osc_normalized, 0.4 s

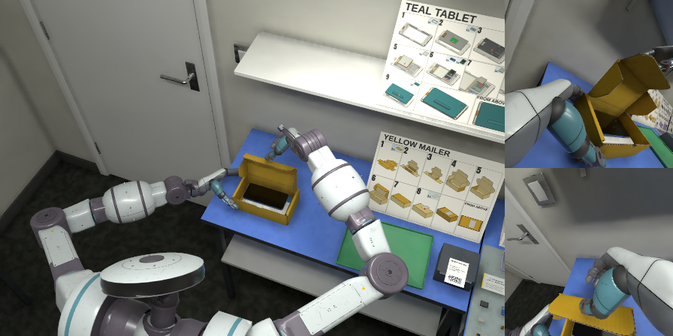R 842 -70 1029, -16 66 -74, 96 -6 -26, 40, tips 21 28 153, 30 88 155, 6 89 154. L 771 32 839, -6 -94 -34, -100 6 -1, 119, tips 22 11 152, 30 -137 148, 6 -132 155. Base. Camera -277 -493 2487, 56 25 -79, 34 -94 -6

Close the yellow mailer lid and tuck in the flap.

[-0.071, 0.008, -0.059, 0.000, 0.000, 0.000, 0.33, 0.000, 0.000, 0.000, 0.000, 0.000, 0.000, 0.000, 0.000, 0.000, 0.000, 0.000, 0.000, 0.000, 0.000, 0.000, -0.85, 0.000, 0.000, 0.000, 0.000, 0.000, 0.000, 0.000, 0.000, 0.000, 0.000, 0.000, 0.000]
